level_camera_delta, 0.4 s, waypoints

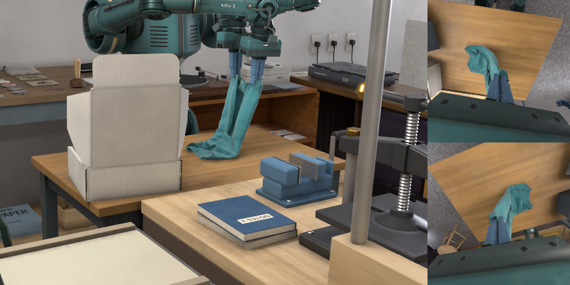R 131 341 1888, -9 99 8, -87 -4 -49, 3. L 76 341 1985, 1 99 -11, 88 5 47, 4. Base. Camera 561, 1 27 96, 100 -4 0

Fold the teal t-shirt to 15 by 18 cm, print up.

R526527516501498497501 L524527516502498497501 B500500500
